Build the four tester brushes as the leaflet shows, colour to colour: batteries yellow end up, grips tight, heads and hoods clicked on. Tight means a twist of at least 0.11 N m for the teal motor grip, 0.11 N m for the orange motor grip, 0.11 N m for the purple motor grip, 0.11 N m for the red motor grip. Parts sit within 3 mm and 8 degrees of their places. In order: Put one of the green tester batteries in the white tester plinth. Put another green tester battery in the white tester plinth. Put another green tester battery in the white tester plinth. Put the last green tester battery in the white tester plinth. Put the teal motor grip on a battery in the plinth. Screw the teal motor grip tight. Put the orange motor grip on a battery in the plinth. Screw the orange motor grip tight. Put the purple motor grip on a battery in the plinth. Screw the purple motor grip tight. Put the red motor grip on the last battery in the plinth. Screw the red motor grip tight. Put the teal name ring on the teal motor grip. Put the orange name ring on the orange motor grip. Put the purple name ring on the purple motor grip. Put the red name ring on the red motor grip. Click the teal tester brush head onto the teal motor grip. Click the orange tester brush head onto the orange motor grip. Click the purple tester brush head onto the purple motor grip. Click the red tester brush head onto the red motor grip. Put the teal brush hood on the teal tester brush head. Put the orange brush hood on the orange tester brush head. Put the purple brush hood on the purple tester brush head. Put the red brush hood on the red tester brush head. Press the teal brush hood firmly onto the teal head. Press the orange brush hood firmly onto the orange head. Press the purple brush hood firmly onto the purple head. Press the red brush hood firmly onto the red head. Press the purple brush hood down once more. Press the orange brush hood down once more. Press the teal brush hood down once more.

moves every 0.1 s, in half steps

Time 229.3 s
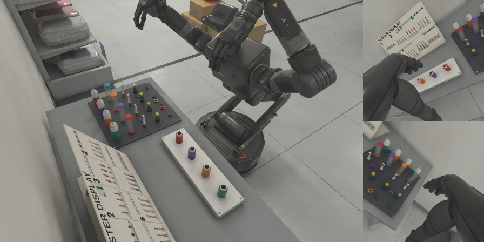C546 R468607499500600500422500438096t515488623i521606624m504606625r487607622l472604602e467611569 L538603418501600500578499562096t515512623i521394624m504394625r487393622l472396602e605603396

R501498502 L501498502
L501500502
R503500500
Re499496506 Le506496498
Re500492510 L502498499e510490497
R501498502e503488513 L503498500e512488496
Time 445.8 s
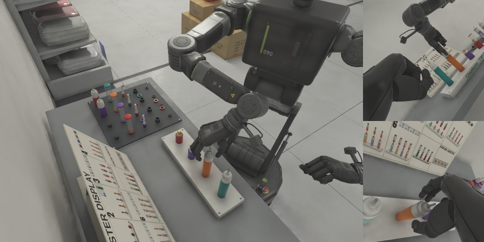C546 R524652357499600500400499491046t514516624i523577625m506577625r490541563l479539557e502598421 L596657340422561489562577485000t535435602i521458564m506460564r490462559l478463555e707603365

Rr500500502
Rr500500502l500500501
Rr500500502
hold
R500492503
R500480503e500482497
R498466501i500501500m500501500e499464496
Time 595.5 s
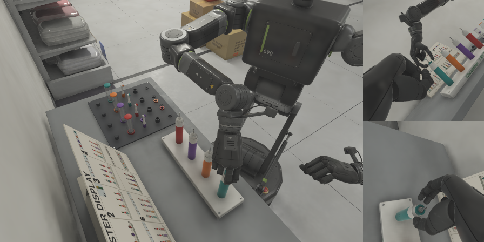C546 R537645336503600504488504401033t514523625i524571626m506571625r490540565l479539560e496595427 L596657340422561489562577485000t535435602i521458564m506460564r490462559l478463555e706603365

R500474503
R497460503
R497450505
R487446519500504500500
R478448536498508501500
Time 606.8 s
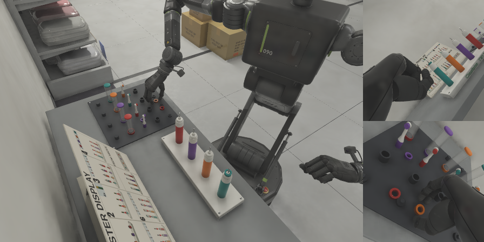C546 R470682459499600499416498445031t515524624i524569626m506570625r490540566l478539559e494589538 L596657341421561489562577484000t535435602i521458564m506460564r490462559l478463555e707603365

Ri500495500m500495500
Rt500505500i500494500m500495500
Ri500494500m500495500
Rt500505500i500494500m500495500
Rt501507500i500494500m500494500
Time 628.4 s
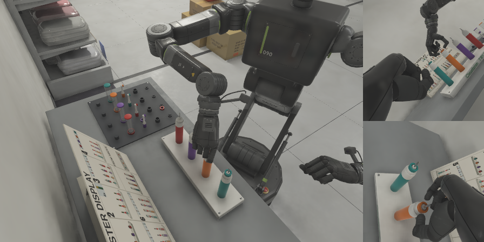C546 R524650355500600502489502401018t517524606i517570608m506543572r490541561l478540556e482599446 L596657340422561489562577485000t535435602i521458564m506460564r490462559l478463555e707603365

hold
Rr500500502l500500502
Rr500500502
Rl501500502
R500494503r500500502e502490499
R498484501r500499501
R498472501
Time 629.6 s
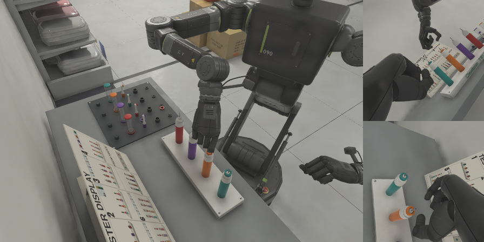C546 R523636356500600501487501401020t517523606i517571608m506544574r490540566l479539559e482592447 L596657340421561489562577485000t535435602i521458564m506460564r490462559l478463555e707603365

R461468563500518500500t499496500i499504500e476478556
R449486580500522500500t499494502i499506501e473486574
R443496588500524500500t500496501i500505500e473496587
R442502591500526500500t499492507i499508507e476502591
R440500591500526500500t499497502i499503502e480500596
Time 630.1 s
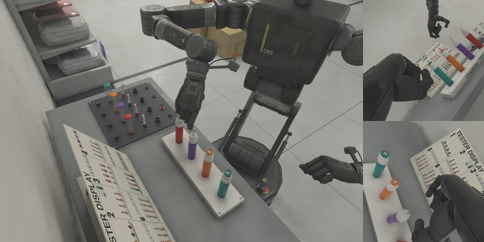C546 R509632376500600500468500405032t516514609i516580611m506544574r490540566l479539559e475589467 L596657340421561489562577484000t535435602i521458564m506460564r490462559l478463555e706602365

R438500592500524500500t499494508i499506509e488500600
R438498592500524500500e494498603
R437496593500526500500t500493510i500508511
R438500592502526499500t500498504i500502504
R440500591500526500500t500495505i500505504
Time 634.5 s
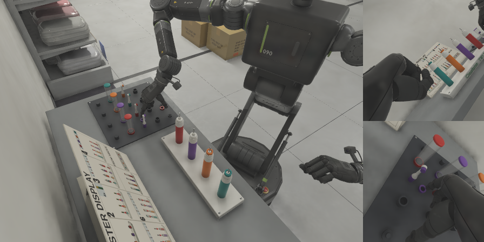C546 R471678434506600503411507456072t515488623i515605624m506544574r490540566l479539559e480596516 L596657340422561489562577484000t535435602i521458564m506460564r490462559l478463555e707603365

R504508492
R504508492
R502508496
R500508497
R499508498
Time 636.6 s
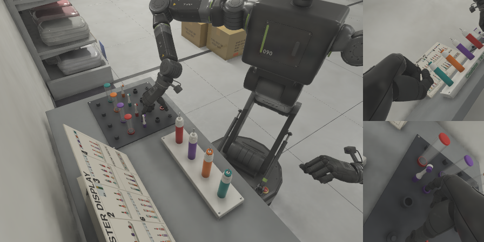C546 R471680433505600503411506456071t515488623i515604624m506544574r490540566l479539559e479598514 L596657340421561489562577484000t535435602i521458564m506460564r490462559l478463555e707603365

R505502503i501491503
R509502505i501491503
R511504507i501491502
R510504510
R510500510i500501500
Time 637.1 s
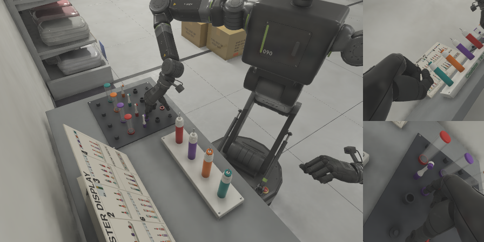C546 R473680434505600503411506456066t515488623i516594627m506544574r490540566l479539559e480598515 L596657340422561489562577484000t535435602i521458564m506460564r490462559l478463555e707603365

R516500510i499505499
R517500512
R517502512i499503499
R516502510i500502499
R515500509
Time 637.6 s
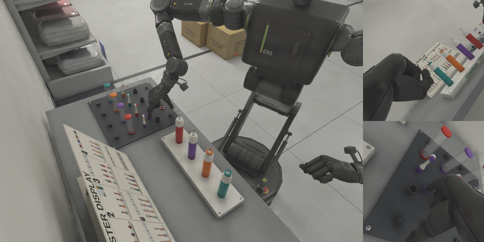C546 R478681437506600503411506456070t515488623i515601625m506544574r490540566l479539559e481598517 L596657340421561489562577484000t535435602i521458564m506460564r490462559l478463555e707603365

R512500508
R508500506i500499500
R505500503i500498500
R504498502i500498501
Ri500497501
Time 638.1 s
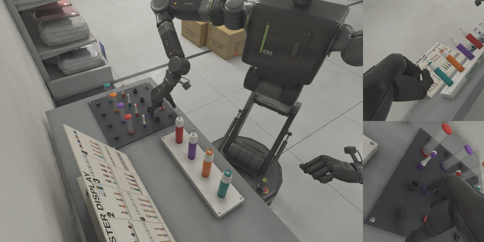C546 R480681439506600503411507456069t515488623i515600625m506544574r490540566l479539559e481597518 L596657340422561489562577484000t535435602i521458564m506460564r490462559l478463555e707603365

Ri500497501
R499500498i500497501
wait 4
Ri501500500
Ri500501499
hold
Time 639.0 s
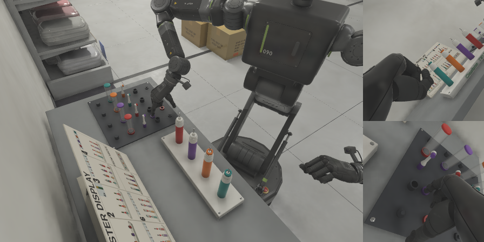C546 R480680439506600503411506456068t515488623i516597626m506544574r490540566l479539559e481597518 L596657340422561489562577484000t535435602i521458564m506460564r490462559l478463555e707603365

Ri500502499
Ri500501500
hold
Ri500499501
Ri500498501
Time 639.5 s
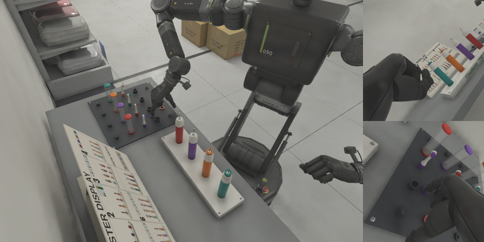C546 R480681439506600503411507456068t515488623i515598626m506544574r490540566l479539559e481597518 L596657340421561489562577484000t535435602i521458564m506460564r490462559l478463555e707603365

R500498500
R500494500
R499488498
R497482497i500501499
R493480495500498500500t500508501i500496500
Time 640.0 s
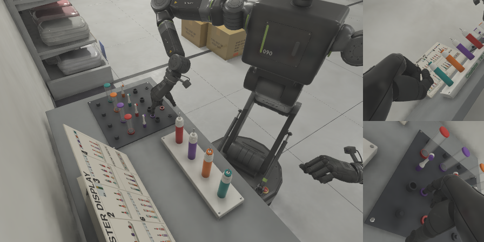C546 R480678438506600503411507455067t515488623i515596626m506544574r490540566l479539559e481597518 L596657340422561489562577484000t535435602i521458564m506460564r490462559l478463555e707603365

R488486494498494501500t500509502i500499500
R479492494498490504500t500511501i500496500
R475498492497488505500t500510499i500492493
R476500489497486505500t500511493i500491491
R477502491497486503500t500511487i500491485
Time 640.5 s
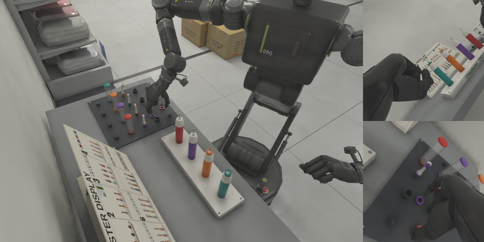C546 R475677436502600501416503447042t515507621i516584618m506544574r490540566l479539559e482596520 L596657340422561489562577484000t535435602i521458564m506460564r490462559l478463555e707603365

R475502492497488503500t501511484i501490487
R475504492498490504500t501510489i501489492
R480508491498492504500t501512494i501491497
R485510491t500505498i500498499r500500499
R489512493t500500499i500499500r501500500
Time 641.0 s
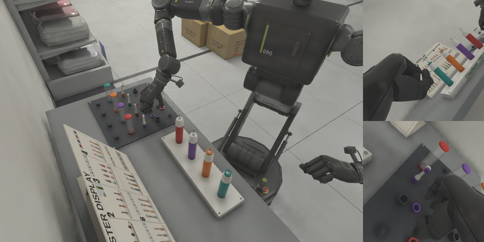C546 R469679434500600500419500441021t516522607i517572607m506544574r490540566l479539559e482596520 L596657340422561489562577484000t535435602i521458564m506460564r490462559l478463555e707603365

R495510494t500501500i500498500
R496506495
Rt500503500
Rt501505498i501494498m500500499r499500499
Rt500499500i500500501m499500500r499500500
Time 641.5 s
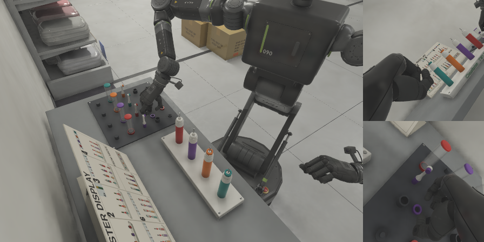C546 R469680433500600500419500441015t517525606i517567607m506544574r490540566l479539559e481597519 L596657340422561489562577484000t535435602i521458564m506460564r490462559l478463555e707603365

R500500500t500500501i500502500m500500501
Rt500499501m500500501
R498504501i500501500
R497508500
R497514500
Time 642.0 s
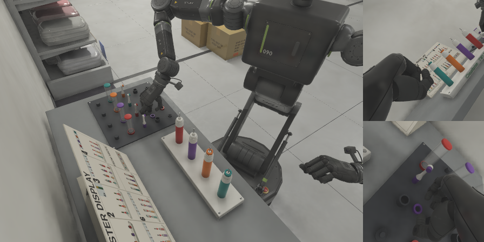C546 R469681433500600500419500441018t517524607i517570608m506544574r490540566l479539559e481597519 L596657340422561489562577484000t535435602i521458564m506460564r490462559l478463555e707603365

R499516498
R499518498
R499516498
R500516500
R498514501
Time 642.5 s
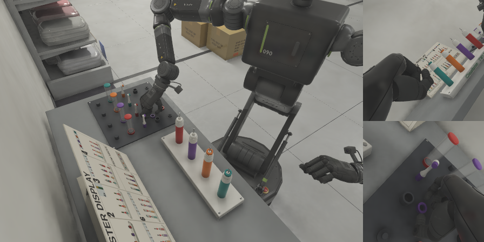C546 R468686433500600500419500441018t517524607i517570608m506544574r490540566l479539559e481598517 L596657340422561489562577484000t535435602i521458564m506460564r490462559l478463555e707603365

R498510501
R499506498
hold
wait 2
R502500499t500503500i500498501
Rt500505500i500495501
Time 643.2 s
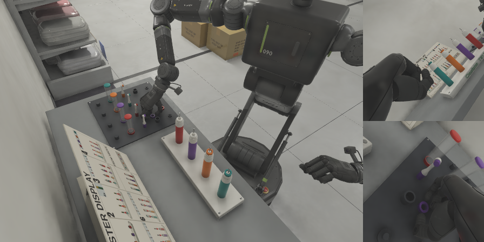C546 R468687433500600500419500441016t517526607i517568608m506544574r490540566l479539559e481599516 L596657340422561489562577484000t535435602i521458564m506460564r490462559l478463555e707603365

Ri500495500
Rt501503500i501495500
Ri501495500
Rt500502499i500495500
Rt500499499i500499499
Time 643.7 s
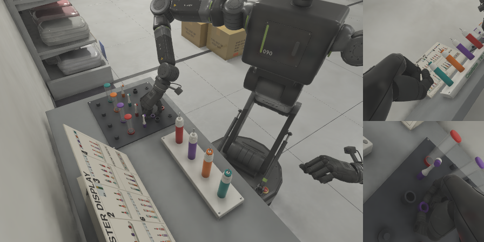C546 R468687433500600500419500441009t517529607i518562608m506543574r490540566l479539559e481599516 L596657340422561489562577484000t535435602i521458564m506460564r490462559l478463555e707603365

Rt500502498i500498498m500500497r500500497l500500498
R500498500
R500492500t500504499i500496499m500500497r500500497l500500497
R499488498m500500497r500500497
R499488498m500500497l501501498
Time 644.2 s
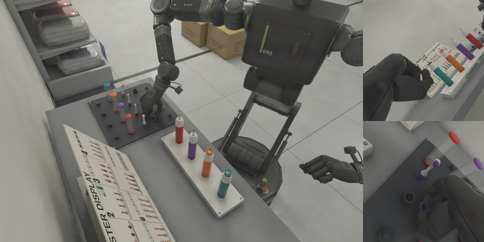C546 R469686433500600500419500441008t517530606i518562608m506544570r490540562l479539556e481599517 L596657340422561489562577484000t535435602i521458564m506460564r490462559l478463555e707603365

R499486498i501496499m500500497r500500497l501501498
R498484501m500500497l500501498
R498484501
R500484500m500500497r500501498l500501498
R502486499
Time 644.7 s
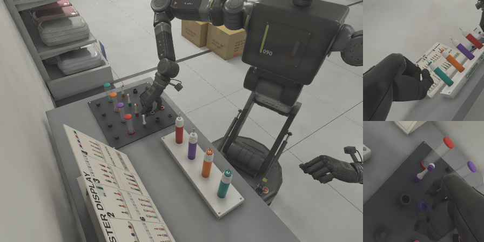C546 R469682433500600500419500441007t517531606i518562608m506544565r490541559l479541553e481597518 L596657340422561489562577484000t535435602i521458564m506460564r490462559l478463555e707603365

R499490498
Rm500501499r500502499
hold
R500498500
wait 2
R500490500
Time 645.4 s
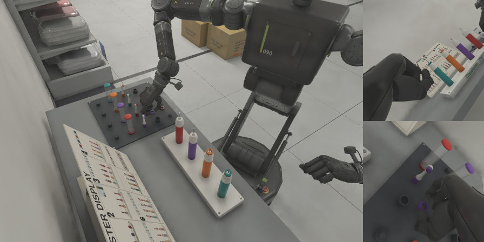C546 R469681433500600500419500441008t517531606i518562608m506545564r490542557l479541552e481597519 L596657340422561489562577484000t535435602i521458564m506460564r490462559l478463555e707603365

R502480499
R500468497
R500458497
R499444498
R498434501
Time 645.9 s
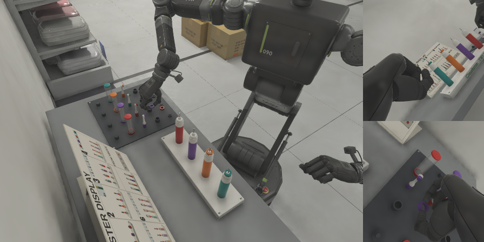C546 R469670433500600500419500441008t517531606i518562608m506545564r490542557l479541552e483594522 L596657340422561489562577484000t535435602i521458564m506460564r490462559l478463555e707603365

R503426497
R511418491500496500500
R521412475500488500500
R529410463502482499500
R538418451502476499500
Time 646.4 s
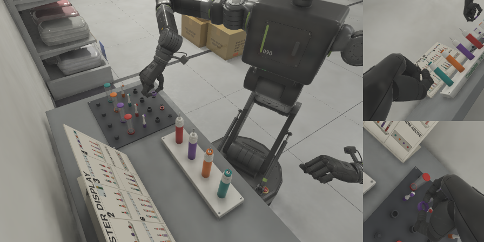C546 R474648428500600500425500434008t517531606i518562608m506545564r490542557l479541552e484591523 L596657341421561489562577484000t535435602i521458564m506460564r490462559l478463555e707603365

R545424445500474500500e478492461
R550434438500474500500e473490445
R552444431500472500500
R555464422499468498500
R557478415497466500500t501501499i500495497
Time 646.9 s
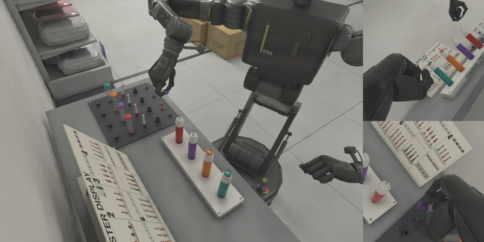C546 R488634410500600499445499416008t517531606i518562608m506545564r490542557l479541552e477590508 L596657340422561489562577484000t535435602i521458564m506460564r490462559l478463555e707603365

R559490414498466501500
R559496414498466501500
R559500414497468500500e488500406
R559502414497468500500e494498407
R555498416497470500500
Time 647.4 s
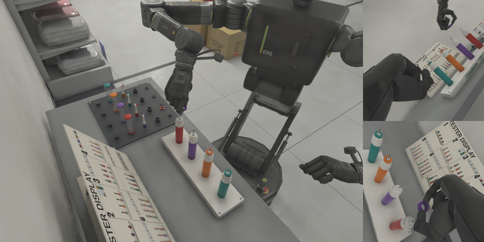C546 R504633386499600498473498404008t518531606i518562607m506545564r490542557l479541552e473590484 L596657340422561489562577484000t535435602i521458564m506460564r490462559l478463555e707603365

R547498425497472500500
R539506440498476501500
R530516455498482501500
R515526477497490500500
R505534493
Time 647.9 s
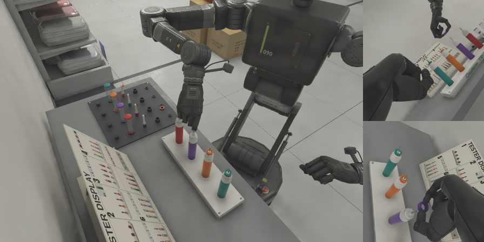C546 R512638374499600497489497401008t518531606i518562607m506545564r490542557l479541552e474592468 L596657340422561489562577485000t535435602i521458564m506460564r490462559l478463555e707603365

R498532501
R498522501
R498510501
hold
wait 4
R498500504
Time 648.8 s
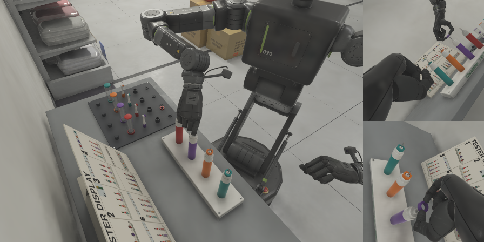C546 R512642374499600497489497401008t518531606i518562607m506545564r490542557l479541552e474595469 L596657340422561489562577484000t535435602i521458564m506460564r490462559l478463555e707603365

hold
hold
hold
R498498501503500500500
R498498501504500502500
R498498501507500502500
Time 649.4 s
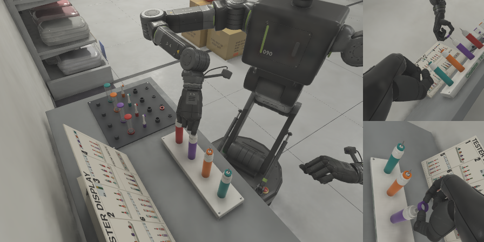C546 R512642374499600498488498401008t518531606i518562607m506545564r490542557l479541552e474595468 L596657340422561489562577484000t535435602i521458564m506460564r490462559l478463555e707603365

R498500501508500501500
R498500501510500502500
R498500501510500502500e502486483
R498500501511500501500e503484482
R497502500511500501500
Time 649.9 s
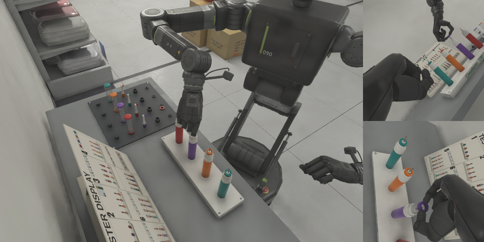C546 R511642374497600507488507401008t518531606i518562607m506545564r490542557l479541552e475593464 L596657340422561489562577485000t535435602i521458564m506460564r490462559l478463555e707603365

R497502500507500502500
R497508503504500502500
R498510504
R498512504t499501499
R500510503
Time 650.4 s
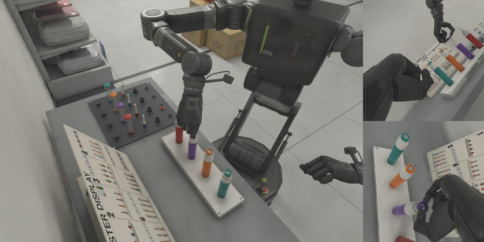C546 R511645374496599511488511401008t518530606i518562607m506545564r490542557l479541552e476593462 L596657340421561489562577485000t535435602i521458564m506460564r490462559l478463555e707603365

R500508503
R500506503
R498504501
R498502501
hold
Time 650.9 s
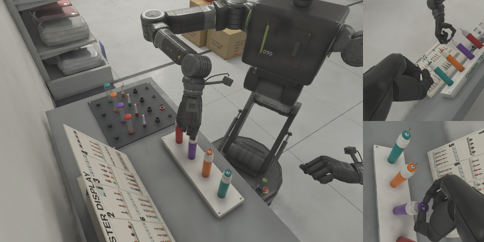C546 R511647374496599511488510401008t517530606i518562607m506545564r490542557l479541552e476594463 L596657340422561489562577485000t535435602i521458564m506460564r490462559l478463555e707603365

hold
hold
R500500500
R500502500
R501504502
R501504502
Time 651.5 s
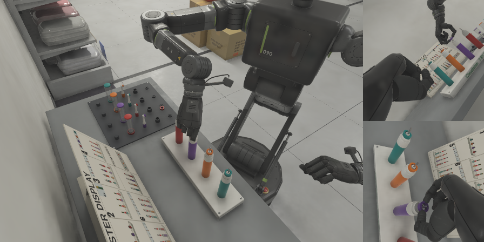C546 R511647374496599511488510401008t517530606i518562607m506545564r490542557l479541552e476594462 L596657340422561489562577485000t535435602i521458564m506460564r490462559l478463555e707603365

hold
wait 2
R498500501
R498502501
R500506503
R500506503
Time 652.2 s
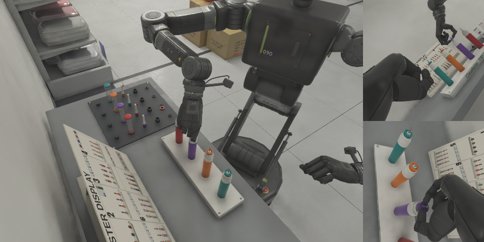C546 R512649374496599511488510401008t517530606i518562607m506545564r490542557l479541552e476595462 L596657340422561489562577485000t535435602i521458564m506460564r490462559l478463555e707603365

R498506501
R498504501
R498504501
hold
R498502501
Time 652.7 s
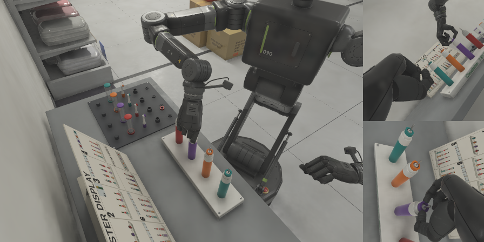C546 R511650374496599511488510401008t517530606i518562607m506545564r490542557l479541552e476595462 L596657340422561489562577485000t535435602i521458564m506460564r490462559l478463555e707603365

hold
hold
hold
Rt500501500i500498500
Rt500500501i500499500
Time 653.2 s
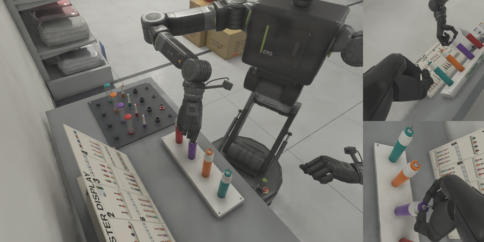C546 R511650374496599511488510401008t517530607i518562607m506545564r490542557l479541552e476596462 L596657340422561489562577484000t535435602i521458564m506460564r490462559l478463555e707603365

Rt500499500i500501500
Rt500498500i500502500
Rt500497500i500503499
Rt500497501i500503500
Rt499495500i499506500m500499504r500498502l500499502
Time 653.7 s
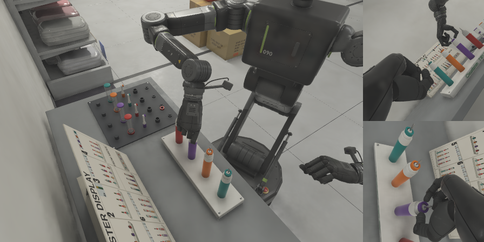C546 R511650374496599511488510401014t517526608i518565607m506545564r490542557l479541552e476596462 L596657340421561489562577485000t535435602i521458564m506460564r490462559l478463555e707603365

R500498503t500497499i499505501m500499507r500498504l501498503
Rm500499507r500498504l500498506
Rm500500505r500500505
Rm500500503r500500504l500500503
Rm500500502r500500502l500500502
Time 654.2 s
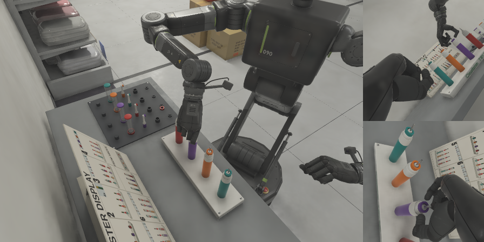C546 R511650374496599511488510401018t517524606i517570608m506543573r490540565l479539559e476596462 L596657340422561489562577484000t535435602i521458564m506460564r490462559l478463555e707603365

Rr500500502
Rm500500501
hold
R498494501
R498484501
R498472501
R500460503
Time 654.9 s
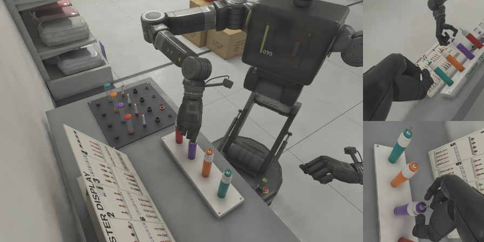C546 R511647374496599511488510401018t517524606i517570608m506543574r490540566l478539560e476594462 L596657340422561489562577485000t535435602i521458564m506460564r490462559l478463555e707603365

R498450504
R497442505
R487446519499506498500
R473462546497518500500e491478549
R457480571494528499500e486486578
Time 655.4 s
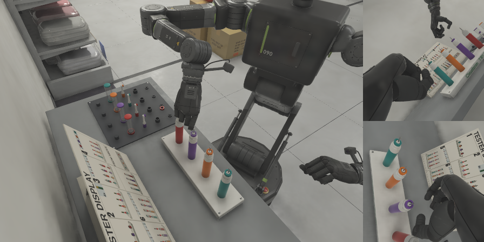C546 R509635378497599510483509402018t517524606i517570608m506543574r490540566l478539560e474589467 L596657340421561489562577485000t535435602i521458564m506460564r490462559l478463555e707603365

R448492589493534501500
R445500597494536499500
R443496595493536498500
R442500594493536498500
R442500591493536501500
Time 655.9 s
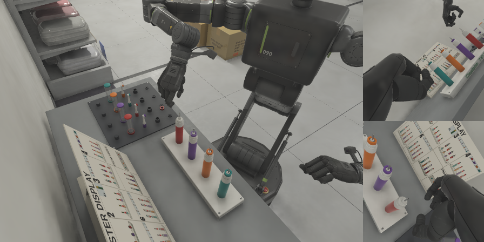C546 R494634402500600503452503412018t517524606i517570608m506543574r490540566l478539560e474589496 L596657340422561489562577484000t535435602i521458564m506460564r490462559l478463555e707603365

R450508587496534501500
R456524588496534501500
R464542586497530500500
R475558583500526500500
R478568580500524500500
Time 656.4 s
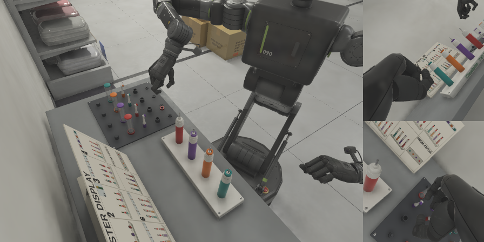C546 R483642425500600500430500429018t517524606i517570608m506543574r490540566l478539560e482591520 L596657340421561489562577484000t535435602i521458564m506460564r490462559l478463555e707603365

R478574577500524500500
R479576576500524500500
R483578571502524499500
R488578559502518499500
R492580540501510502500
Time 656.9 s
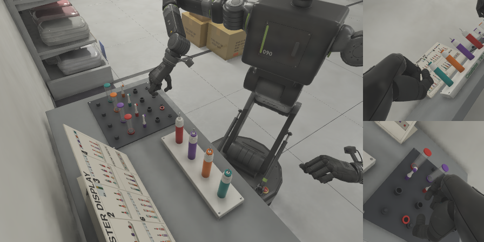C546 R478664446500600500416500445018t517524606i517570608m506543574r490540566l478539560e490589533 L596657341421561489562577484000t535435602i521458564m506460564r490462559l478463555e707603365

R496576524
R499570508500502500500
R498558501
R500548497
R500536497
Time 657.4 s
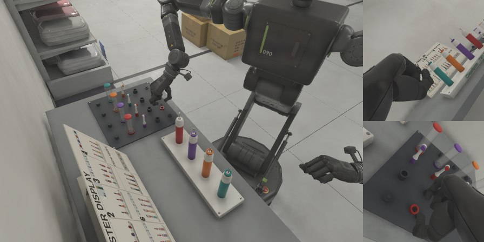C546 R478679448500600500416500447018t517524606i517570608m506543574r490540566l478539560e487592529 L596657341422561489562577484000t535435602i521458564m506460564r490462559l478463555e707603365

R502528499
R499516498
R499506498
hold
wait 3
R500500497
